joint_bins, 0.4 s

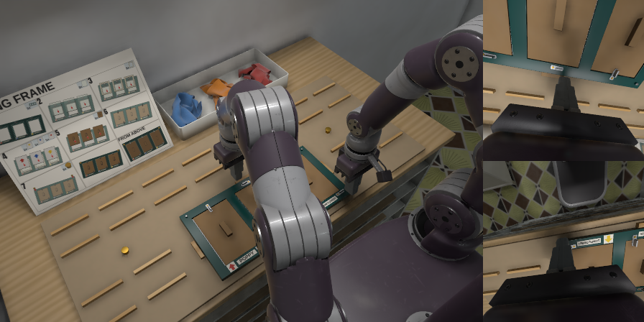R joints -2 -5 41 122 1 27 1, 279 -179 62, -10 0 -100, -1 100 0, 0. L joints -20 38 11 87 0 44 21, 485 33 62, -1 1 -100, -1 100 1, 0. Torso joints 655. Base. Camera -20 348 849, 53 -35 -78, -57 -82 -2

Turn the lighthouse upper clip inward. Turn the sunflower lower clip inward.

129 128 128 128 128 128 127 0 127 129 128 127 128 128 129 0 128 128 128 128
